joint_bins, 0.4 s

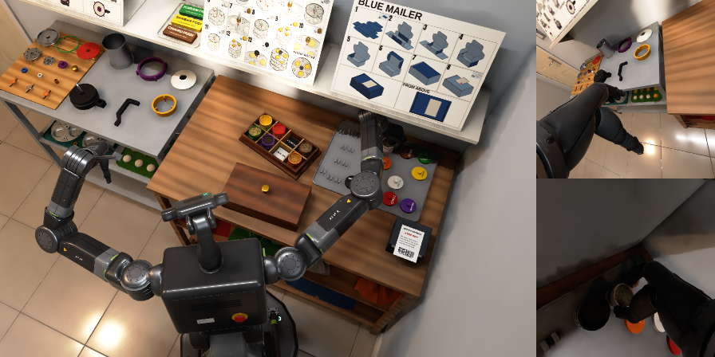R joints 126 57 -122 49 71 -84 86, 563 -675 48, 0 0 -100, -9 -100 0, 43, tips 15 16 124, 24 74 126, 6 75 125, -10 40 60, -21 40 54. L joints 97 58 -30 111 75 -116 38, 479 327 229, 0 0 -100, -100 0 0, 96, tips 15 12 123, 21 -106 124, 4 -106 125, -13 -107 122, -28 -104 102. Torso joints 129. Base. Camera -338 -150 1471, 49 -3 -87, -11 -99 -3

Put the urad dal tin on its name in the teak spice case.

151 144 131 186 116 96 157 75 128 129 129 128 128 128 128 128 128 128 128 127 128 128 127 128 128 128 128 128 128 128 255 128 128 128 128 128 128 128 128 128 128 128 128 128 128 128 128 128 128 128
